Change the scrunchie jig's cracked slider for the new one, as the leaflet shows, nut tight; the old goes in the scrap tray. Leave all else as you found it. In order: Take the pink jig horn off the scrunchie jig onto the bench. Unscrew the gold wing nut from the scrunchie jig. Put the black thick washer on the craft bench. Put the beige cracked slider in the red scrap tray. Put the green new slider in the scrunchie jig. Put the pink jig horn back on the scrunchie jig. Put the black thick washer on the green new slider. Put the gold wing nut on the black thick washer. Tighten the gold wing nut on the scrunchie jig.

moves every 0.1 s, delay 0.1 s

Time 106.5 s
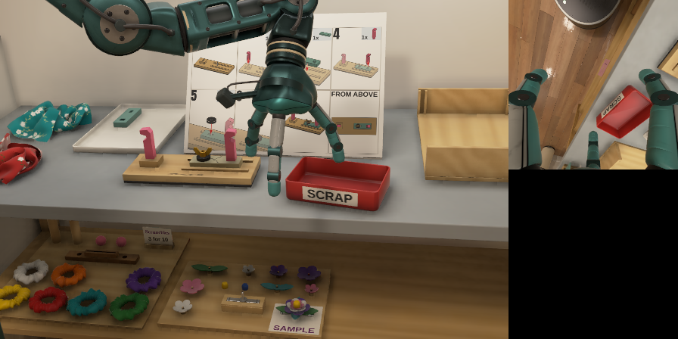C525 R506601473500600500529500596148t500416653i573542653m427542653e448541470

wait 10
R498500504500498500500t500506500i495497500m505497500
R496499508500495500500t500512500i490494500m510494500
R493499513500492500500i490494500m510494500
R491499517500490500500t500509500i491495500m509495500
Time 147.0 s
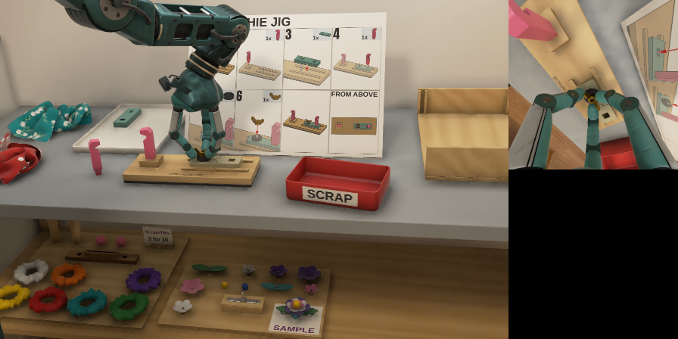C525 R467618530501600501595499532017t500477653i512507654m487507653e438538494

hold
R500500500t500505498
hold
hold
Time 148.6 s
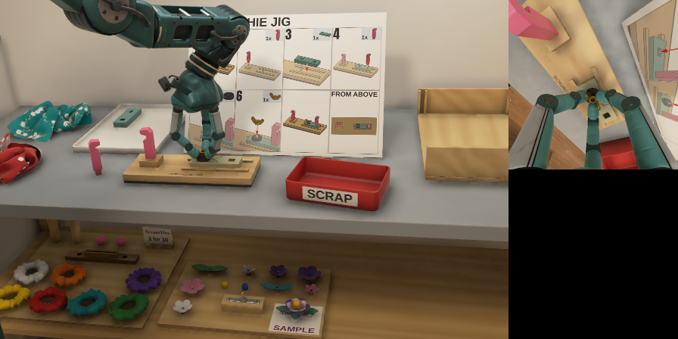C525 R467618530501600501595499532014t500482651i512507653m488507653e437539493

hold
R500500500499497500500
R500500500499483500500
R500500500500470500500
R499500500500464500500
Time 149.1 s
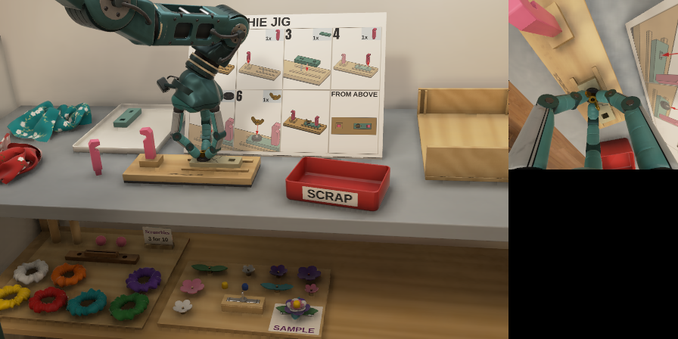C525 R467618530501600501590499543012t500483651i512507653m489506652e438537495

R499500500499463500500
R499500500499463500500
R499500500499463500500
R499500500499464500500
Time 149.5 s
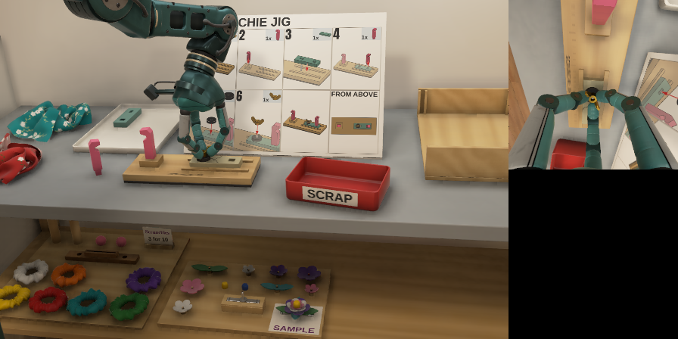C525 R467618531500600502555498584012t500484651i512507653m489506652e436536499

R499500499500464500500
R499500499500463499500
R499500500499463499500
R499500500499463499500
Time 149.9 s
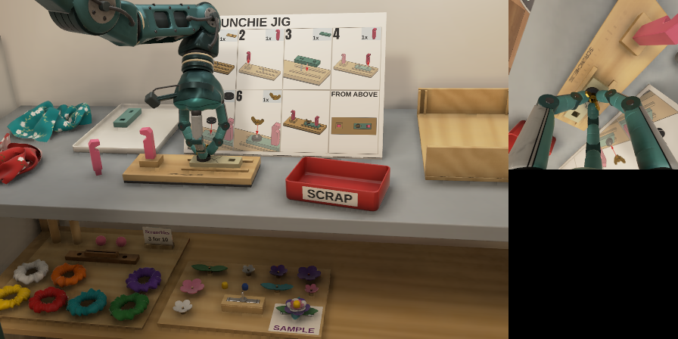C525 R467618531499600502502498600012t500484651i512507653m489506652e429541498

R500500499500508500500
hold
hold
hold
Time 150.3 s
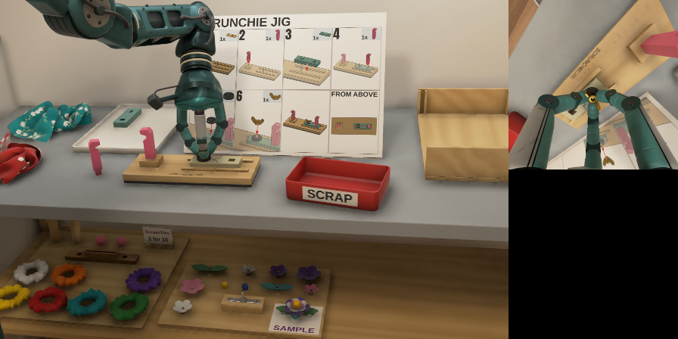C525 R467618531499600502495498600011t500484651i512507653m491505651e428541498

hold
R499499500
Rt500501500i494496496m502499498
Rt500498501i501500498m496502500
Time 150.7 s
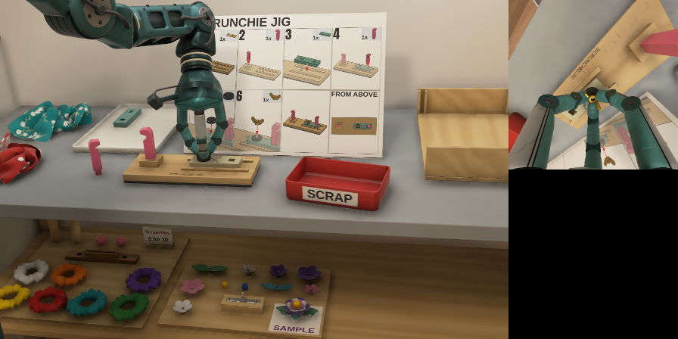C525 R467618531499600502495498600011t500484651i512507653m491505651e428541498

Rt500496502i505503499m492505501
Rm492505502
Rt500496501i505503500
Ri502501501
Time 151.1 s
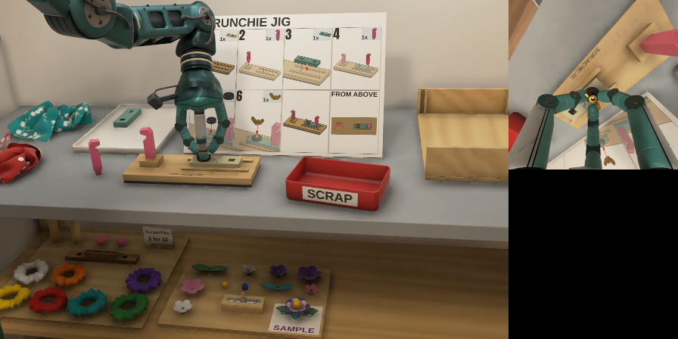C525 R467618531499600501495499600020t500481652i516509652m485509652e428541498

Rt500498501i501500500m499500500
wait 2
Rt500501500
hold
Rt500502499
hold
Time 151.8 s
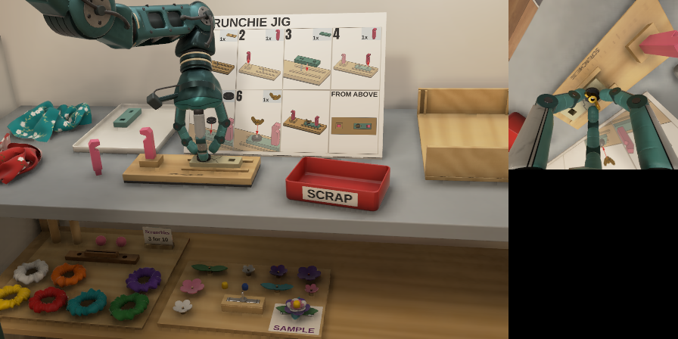C525 R467618531499600501495499600024t500479653i518510652m483510653e428541498

R500500500
hold
Rt500501499
R500500500500502500500
R500500500500512500500
R499500500500521500500
R499500500500525501500
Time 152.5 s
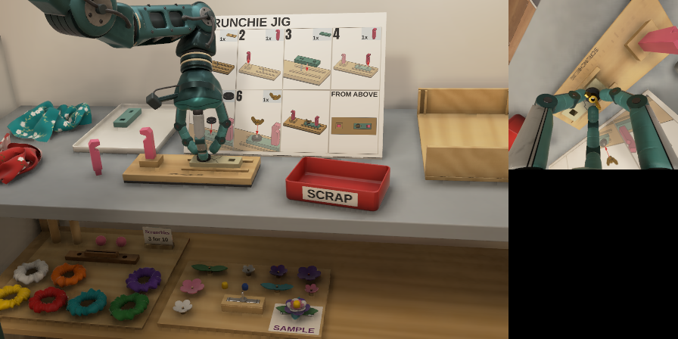C525 R467618531499600501503499600024t500479652i518510652m483510653e429540498

R499500500500525501500t500501500
R499499500500525500500
R498500500500525500500
R499500500501525500500t500501500
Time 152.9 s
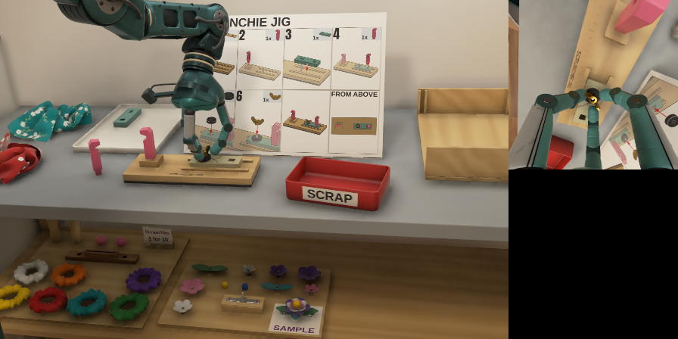C525 R467618531500600501540499592024t500480652i518510652m483510653e434537500

R499499500501525500500
R499500500500523501500
R499500501500514501500
hold
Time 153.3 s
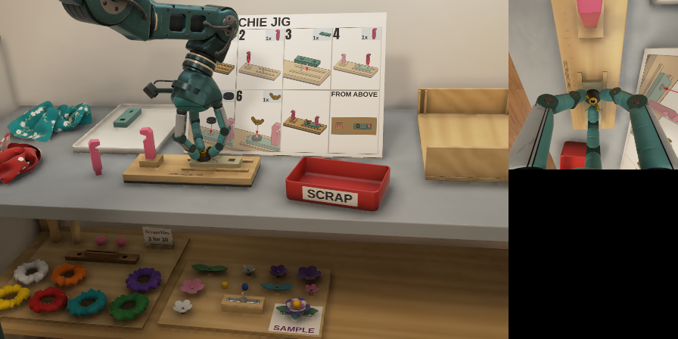C525 R467618531500600502571499570023t500480652i518510652m482510653e436536498

hold
hold
R500500500
hold
hold
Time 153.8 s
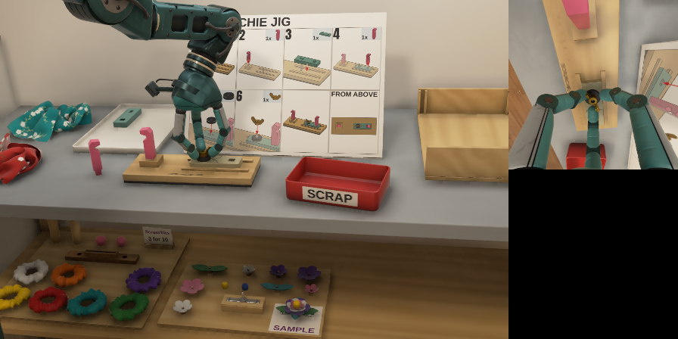C525 R467618531500600502573499568024t500480652i518510652m482510653e437536498

Ri497499500m503498500
Ri496498500m505497500
hold
Ri496498500m500500499
Ri496498500
Ri496498500
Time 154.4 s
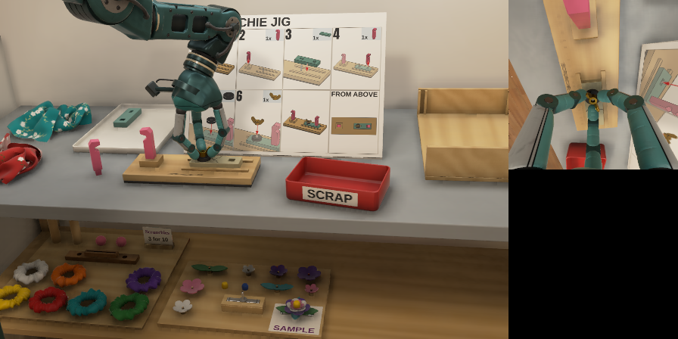C525 R467618531500600502573499568019t500480652i514508652m485509653e437536498

Ri496497500
Ri499500500
Rt500503499i496497497m505497498
Rt500505498i494497496m506496497
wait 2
Rm505497498
hold
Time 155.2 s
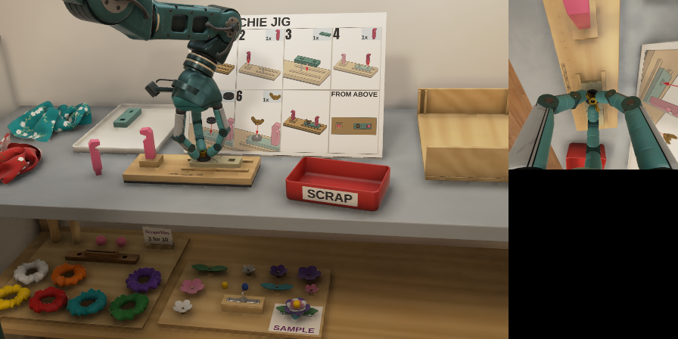C525 R467618531500600502573499568016t500482652i511507652m485509652e437536498

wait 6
R500500500500499500500
R500500500500495500500
R500500500500491500500
R500500501500490500500
R500500501500490500500
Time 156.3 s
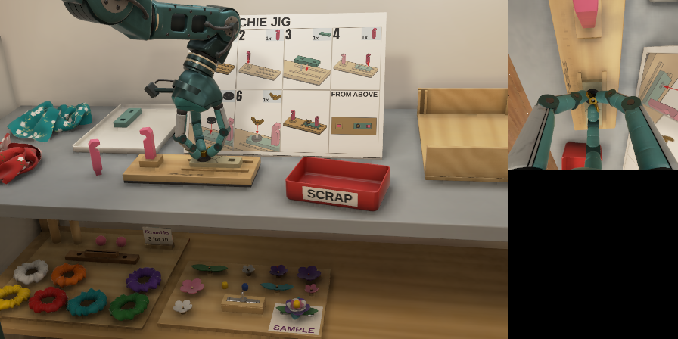C525 R467618531500600502568499573015t500483651i512507652m485508652e436536498

R499500500500489499500i493496497m505497498
R499500500500489499500t500503499i492496496m506497497
R500500500499489500500i491495496m507496497
R500500500499489500500i492496496m506497497
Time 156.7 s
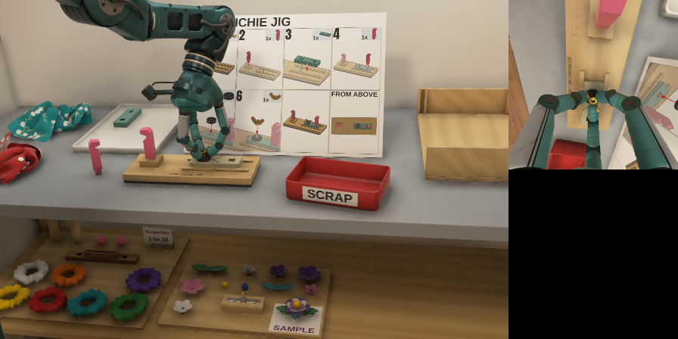C525 R467618530500600502556498583014t500483651i512507653m486508652e435537498

R500500500500503500500t500501500i494497497m504498498
Ri493496496m504498498
Rt500502499
Ri494496497
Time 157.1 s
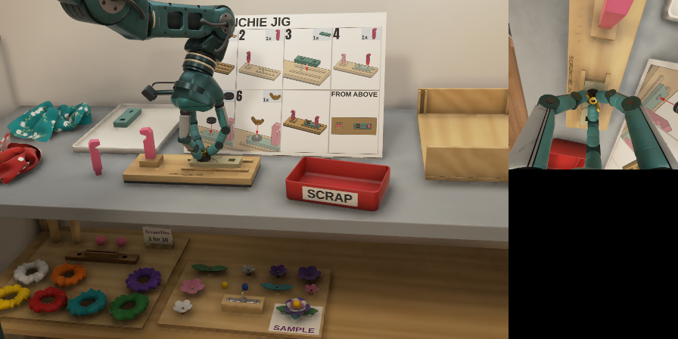C525 R467618530500600502554498584014t500483652i512507653m487508651e435536499

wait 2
Rt500501500i497498498m501499500
Rt500498501i502501500m498501501
Rt500496501i505503500m496502501
Ri506503500m496502501
Rt500497501m496502501
Rm498501500
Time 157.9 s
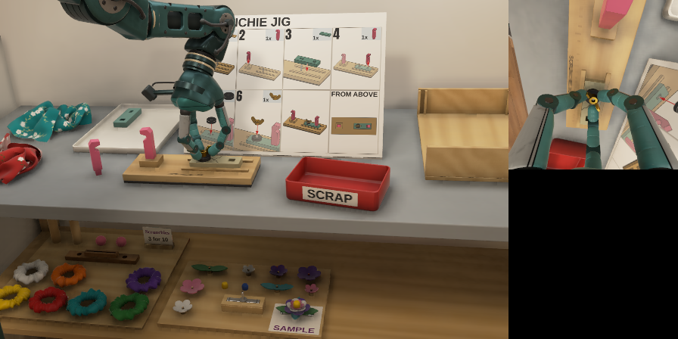C525 R467618530500600502554498584021t500480652i515509652m484509652e435536499

Ri501500500
hold
Rt500501500
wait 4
R500500500500502500500
R500500500500510500500
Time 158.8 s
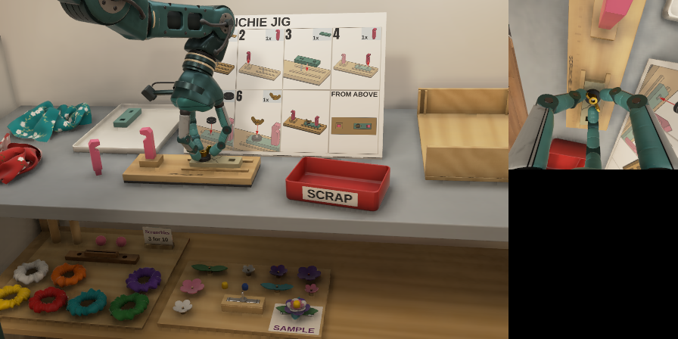C525 R467618530500600502554498584024t500480653i518510653m482510652e435536499

R500500500500518500500
R500500500500519500500
R500500501500512500500t500500499
hold
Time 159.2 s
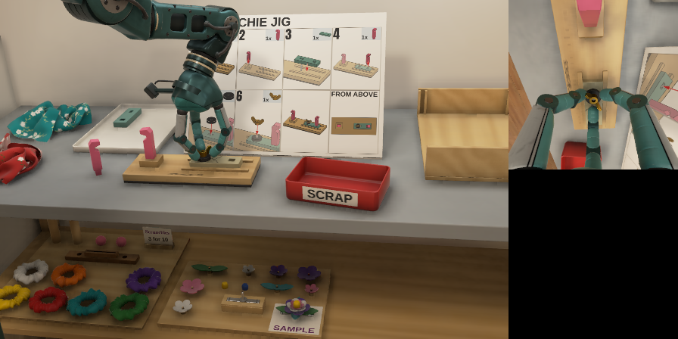C525 R467618530500600502571499570025t500479653i518510653m482510652e436536498

Rt500501499
R499500501
R499499501
hold
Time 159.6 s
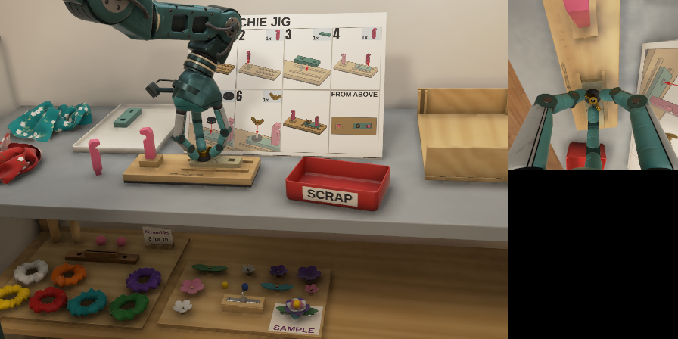C525 R467618531500600502573498568025t500479652i518510653m482510652e437536498

hold
Ri499500500
Rt500501500i495497500m504498500
Rt500500499
Rt500500499i495497500
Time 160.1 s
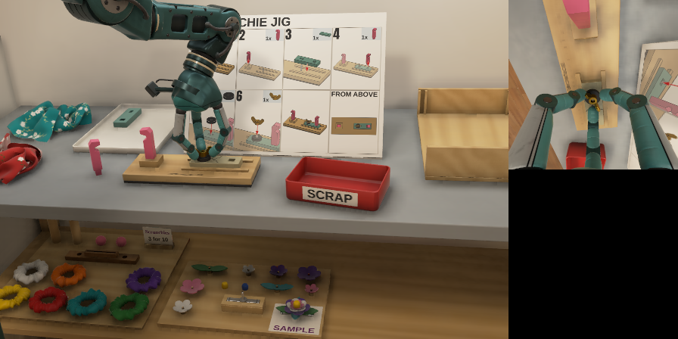C525 R467618531500600502573498568024t500479653i517510653m482510652e436536498

Rt500500499i495497500m504498500
Rt500499500i495497500m504498500
Ri495497500m499500500
Rt500502499i495497497m504498497
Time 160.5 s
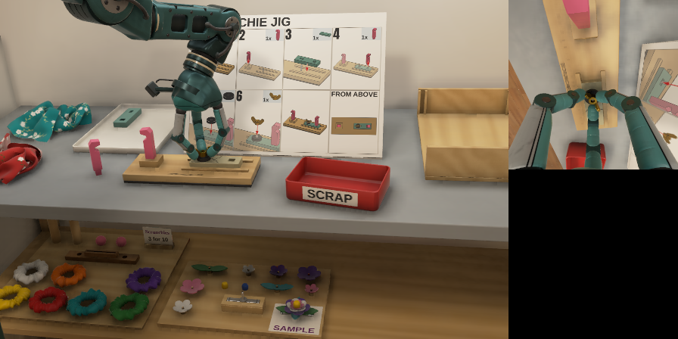C525 R467618531500600502573498568018t500478652i512507654m486508653e437536498

Rt500508497i489494493m511494494
Rt500510496i487492491m514492493
hold
Rt500509497i485492491m513493493
Rt500509496i484490489m513492492
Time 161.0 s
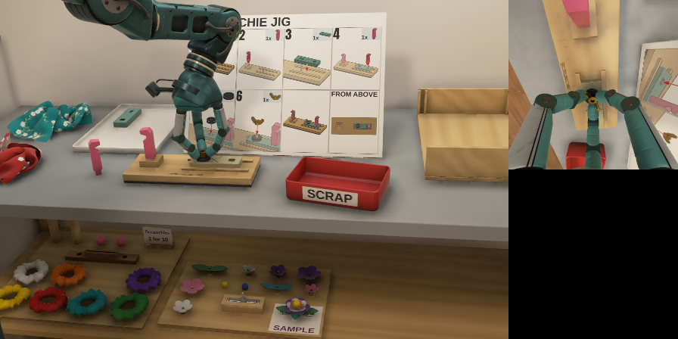C525 R467618531501600502573498568014t500481651i512507653m488507652e437536498

Rt500509496i482489488m514492491
R499500500t500509495i481489487m515491490
hold
Rm514492491
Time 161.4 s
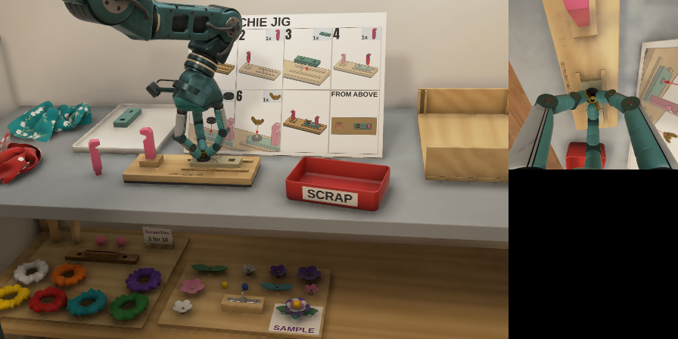C525 R467618531501600502573498568011t500483650i512507653m490506651e437536498

hold
R499500500
R499500500500500500500
hold
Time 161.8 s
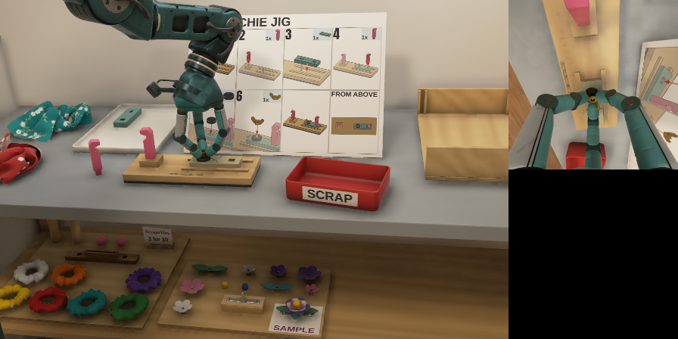C525 R467618530500600502573498568010t500484649i512507653m490506651e437536498

hold
hold
R499499500500500501500
hold
hold
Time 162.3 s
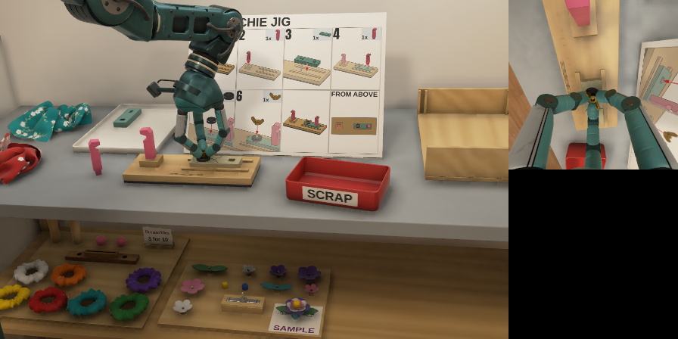C525 R467618530500600503573498568010t500484649i512507653m491505650e437536497

R499499500500499500500
R499499500500495500500
R499499500499491499500
R500499500499489499500t500507497
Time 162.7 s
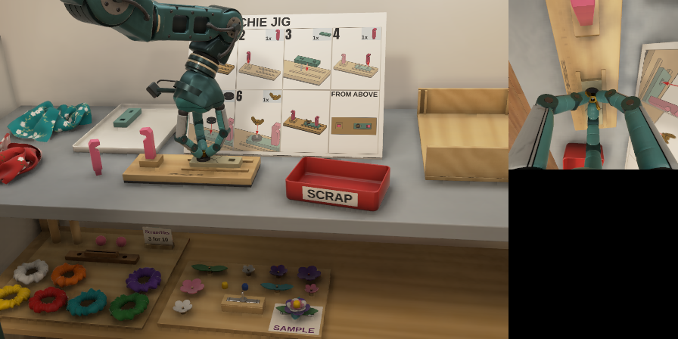C525 R467618530500600504570498571010t500485649i512507653m491505650e437536497

R500499500499489500500
R500499500499489500500t500504498i483490489m510494493
R500499500500489500500t500502499i486492491m507496495
R499499500500489500500
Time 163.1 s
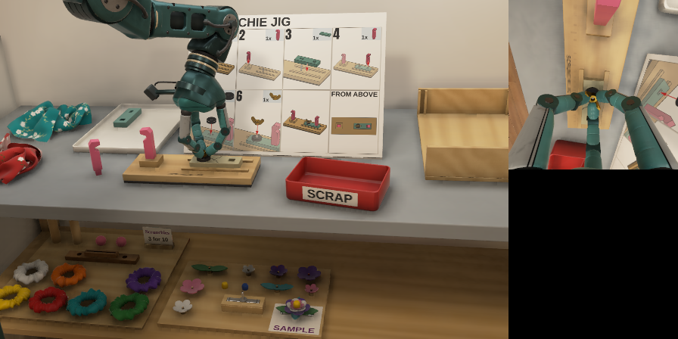C525 R468618531499600503557498582009t500485649i512507653m491505650e436536499

R499499500499489500500
R499499500499490499500m507496496
R499499500500490499500t500504499i484491491m509495495
R500499500500489500500t500503499i486492492m507496496
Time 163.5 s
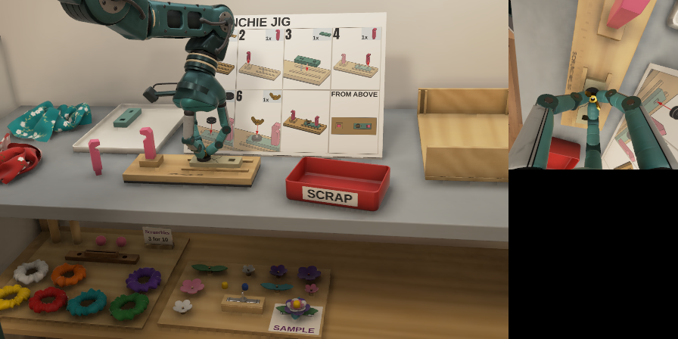C525 R467618531499600503543498590010t500485649i512507653m491505650e435536499

R500499500500489500500i485491491m508495495
R500500500500489500500t500505498i483490490m510494494
R500499500499489499500t500503499i485491492m507496496
R499499500499490499500
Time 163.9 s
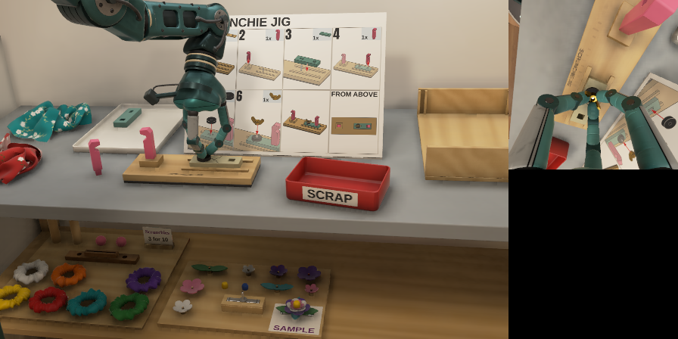C525 R468618531498600503528498596009t500485649i513507653m492505650e433537499

R499500500500490500500i485491491
R500500500500489500500
R500500500500489499500
R500500500500490499500
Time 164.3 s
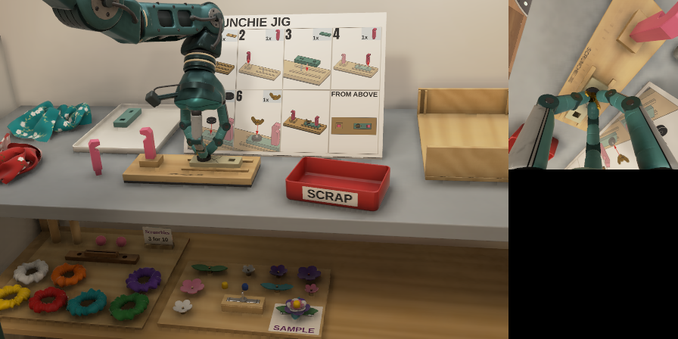C525 R467618531498600503512498599009t500485650i513507654m492505650e431539499

R500500500500490500500
R500500500500489500500
R500500500500489499500
R500500500500489499500
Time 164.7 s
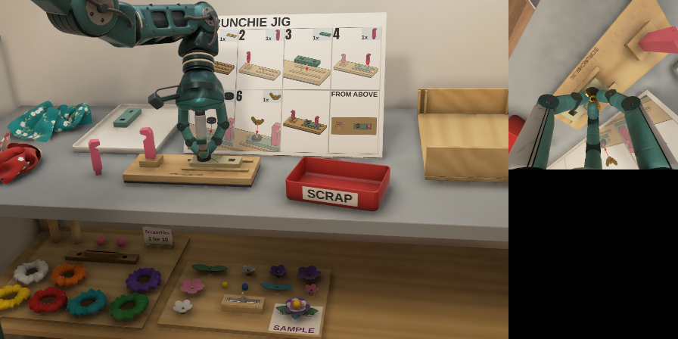C525 R467618531497600503496497600009t500485650i513507653m492505650e429540498

R500500500499491499500
R500500500499495500500
R500500500500498500500t500504498i485490490
Rt500503498i486491491m506496496
